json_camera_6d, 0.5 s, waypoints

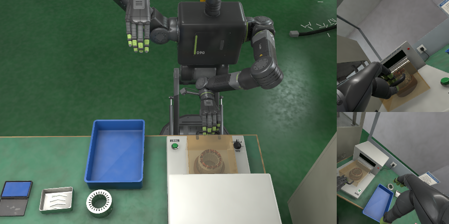R -77 -247 1074, -1 63 78, 1 78 -63, 96, tips 15 -12 123, 21 106 124, 4 106 125, -13 107 122, -28 104 102. L 154 83 1343, 1 100 5, -2 -5 100, 7, tips 15 -35 125, 21 -56 126, 4 -57 125, -12 -58 122, -28 -60 109. Camera 1178, 1 -63 -78
{"right": {"position": [-0.077, -0.247, 1.074], "rotation": [1.000, -0.007, 0.012, 0.014, 0.777, -0.630], "gripper": 0.096, "thumb": [0.015, -0.012, 0.123], "index": [0.021, 0.106, 0.124], "middle": [0.004, 0.106, 0.125], "ring": [-0.013, 0.107, 0.122], "little": [-0.028, 0.104, 0.102]}, "left": {"position": [0.154, 0.083, 1.343], "rotation": [-1.000, 0.007, -0.017, -0.017, -0.053, 0.998], "gripper": 0.007, "thumb": [0.015, -0.035, 0.125], "index": [0.021, -0.056, 0.126], "middle": [0.004, -0.057, 0.125], "ring": [-0.012, -0.058, 0.122], "little": [-0.028, -0.060, 0.109]}}

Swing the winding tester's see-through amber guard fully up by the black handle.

{"right": {"position": [-0.076, -0.246, 1.074], "rotation": [1.000, -0.007, 0.014, 0.014, 0.777, -0.630], "gripper": 0.096, "thumb": [0.015, -0.012, 0.123], "index": [0.021, 0.106, 0.124], "middle": [0.004, 0.106, 0.125], "ring": [-0.013, 0.107, 0.122], "little": [-0.028, 0.104, 0.102]}, "left": {"position": [0.154, 0.036, 1.273], "rotation": [-1.000, 0.004, -0.021, -0.021, -0.097, 0.995], "gripper": 0.000, "thumb": [0.017, -0.052, 0.119], "index": [0.021, -0.045, 0.123], "middle": [0.004, -0.052, 0.124], "ring": [-0.012, -0.049, 0.122], "little": [-0.028, -0.051, 0.109]}}
